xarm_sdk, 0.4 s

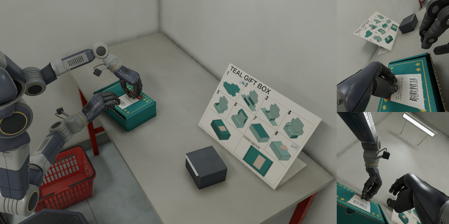R 475 -4 951, 90 3 -44, 44 -3 90, 16, tips 15 32 124, 21 62 125, 4 62 125, -12 63 121, -27 65 109. L 598 52 890, 6 -5 -100, -55 83 -7, 4, tips 15 -37 124, 21 -56 126, 4 -56 126, -12 -56 122, -28 -59 109. Base. Camera 21 -927 1774, 47 59 -66, 78 -63 0
right.set_servo_cartesian([474.9, -4.2, 950.7, 115.9, -2.0, 90.7])
right.set_gripper_position(140)
right.move_thumb(14.9, 31.6, 124.2)
right.move_index(20.8, 62.3, 125.3)
right.move_middle(4.3, 62.5, 124.9)
right.move_ring(-12.3, 62.9, 121.4)
right.move_little(-27.3, 64.9, 109.3)
left.set_servo_cartesian([597.7, 51.9, 890.1, -175.8, 1.6, -146.3])
left.set_gripper_position(35)
left.move_thumb(14.7, -37.3, 124.2)
left.move_index(21.0, -56.2, 125.7)
left.move_middle(4.1, -56.4, 125.7)
left.move_ring(-12.4, -56.5, 121.9)
left.move_little(-27.5, -58.7, 109.2)
base.move(0.0, 0.0, 0.0)

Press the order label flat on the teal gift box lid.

right.set_servo_cartesian([462.7, -45.0, 960.5, 115.5, -0.4, 89.8])
right.set_gripper_position(143)
right.move_thumb(14.7, 31.6, 124.2)
right.move_index(20.9, 63.1, 125.8)
right.move_middle(4.4, 62.4, 124.9)
right.move_ring(-12.4, 62.9, 121.4)
right.move_little(-27.3, 64.5, 109.3)
left.set_servo_cartesian([595.0, 51.9, 883.2, -176.1, 1.2, -146.4])
left.set_gripper_position(92)
left.move_thumb(17.8, -31.3, 126.2)
left.move_index(21.0, -56.5, 125.7)
left.move_middle(4.1, -56.3, 125.7)
left.move_ring(-12.4, -56.6, 122.0)
left.move_little(-28.0, -59.2, 109.2)
